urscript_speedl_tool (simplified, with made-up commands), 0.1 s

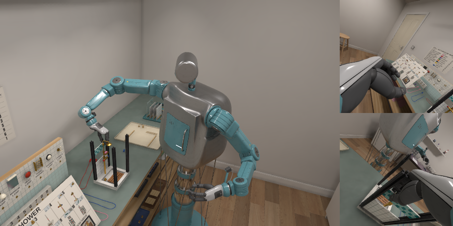R -360 891 1290, 4 100 -4, 93 -5 -36, 0, tips 16 40 125, 22 53 125, 4 54 125. L 155 844 871, -84 26 48, 50 0 87, 31, tips 15 -23 125, 21 -70 125, 4 -70 125. Base. Camera 1125, 3 46 89, 100 -6 0

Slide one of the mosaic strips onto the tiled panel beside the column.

right: speedl(in_tool([0.001, -0.004, 0.078, 0.00, 0.00, 0.00]), a=5)
right: rq_move(255)
right: set_thumb([0.000, 0.000, 0.000])
right: set_index([0.000, 0.000, 0.000])
right: set_middle([0.000, 0.000, 0.000])
left: speedl(in_tool([0.000, 0.000, 0.000, 0.00, 0.00, 0.00]), a=5)
left: rq_move(172)
left: set_thumb([0.000, 0.000, 0.000])
left: set_index([0.000, 0.000, 0.000])
left: set_middle([0.000, 0.000, 0.000])
set_base([0.000, 0.000, 0.00])
